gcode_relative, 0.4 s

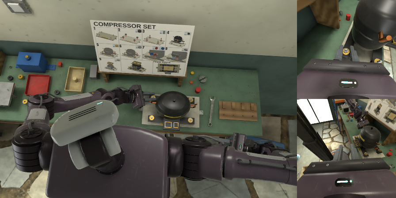R 174 -368 250, 19 90 -40, 98 -21 0, 24. L 437 -103 56, 22 -82 -53, -96 -26 0, 21. Base. Camera -10 -103 1339, 32 2 -95, 5 -100 0

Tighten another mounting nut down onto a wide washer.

T2 G91 G1 X-0.4 Y-0.7 Z0.5 A-0.3 B0.4 C14.6 S20.9
